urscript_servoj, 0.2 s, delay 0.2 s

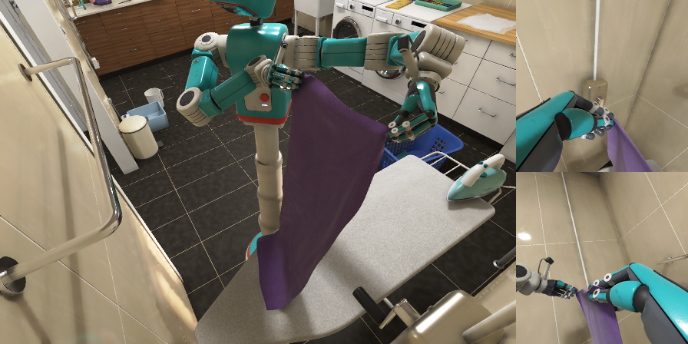R joints 72 0 -70 119 161 70 -49, 294 167 1495, 35 94 -2, 80 -28 53, 0, tips 10 27 83, 17 34 83, 3 31 84, -8 28 81, -17 30 72. L joints 120 62 -96 56 113 -54 45, 452 327 1495, 48 -69 -54, -82 -57 1, 0, tips 10 -30 83, 14 -36 84, 2 -29 83, -8 -29 81, -18 -30 72. Torso joints 669. Camera 816 242 1771, -65 -24 -72, -25 96 -9
servoj([1.2490, -0.0034, -1.2221, 2.0703, 2.8107, 1.2258, -0.8547]) # right
rq_move(255) # right
set_thumb([0.010, 0.027, 0.083]) # right
set_index([0.017, 0.034, 0.083]) # right
set_middle([0.003, 0.031, 0.084]) # right
set_ring([-0.008, 0.028, 0.081]) # right
set_little([-0.017, 0.030, 0.072]) # right
servoj([2.0930, 1.0887, -1.6789, 0.9759, 1.9725, -0.9379, 0.7923]) # left
rq_move(255) # left
set_thumb([0.010, -0.030, 0.083]) # left
set_index([0.014, -0.036, 0.084]) # left
set_middle([0.002, -0.029, 0.083]) # left
set_ring([-0.008, -0.029, 0.081]) # left
set_little([-0.018, -0.030, 0.072]) # left
set_torso([0.669])

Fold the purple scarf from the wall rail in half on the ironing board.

servoj([1.2738, -0.0226, -1.0695, 2.0020, 2.8632, 1.2490, -0.8677]) # right
set_thumb([0.011, 0.042, 0.078]) # right
set_index([0.013, 0.024, 0.079]) # right
set_middle([0.003, 0.026, 0.081]) # right
set_ring([-0.008, 0.029, 0.080]) # right
set_little([-0.018, 0.030, 0.073]) # right
servoj([2.1255, 0.9128, -1.6869, 0.8373, 1.9001, -0.8779, 0.9640]) # left
rq_move(254) # left
set_thumb([0.011, -0.043, 0.078]) # left
set_index([0.013, -0.027, 0.081]) # left
set_middle([0.003, -0.026, 0.082]) # left
set_ring([-0.008, -0.030, 0.081]) # left
set_little([-0.017, -0.030, 0.072]) # left
set_torso([0.671])
